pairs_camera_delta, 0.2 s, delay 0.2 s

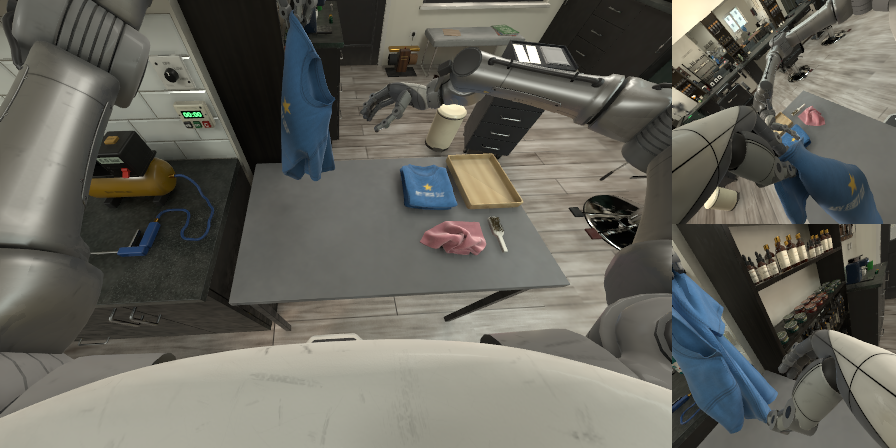R 100 -289 615, -76 58 31, -39 -78 50, 54, tips 13 15 134, 24 86 135, 6 86 135, -12 86 131. L -81 -396 439, 0 54 84, -98 -18 11, 0, tips 17 -44 135, 24 -56 136, 8 -55 136, -11 -52 132. Base. Camera 680, 0 -54 -84

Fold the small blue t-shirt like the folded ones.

R: position x=+0 y=+0 z=+0 grip=-1 thumb thumb_x=+0 thumb_y=+0 thumb_z=+0 index index_x=+0 index_y=+1 index_z=+0 middle middle_x=+0 middle_y=+0 middle_z=+0 ring ring_x=+0 ring_y=+0 ring_z=+0 | L: position x=+0 y=+0 z=+0 thumb thumb_x=+3 thumb_y=-26 thumb_z=-10 index index_x=-2 index_y=+16 index_z=-6 middle middle_x=-2 middle_y=+9 middle_z=-4 ring ring_x=+0 ring_y=-1 ring_z=+0 | base forward=+0 left=+0 turn_left=+0.0
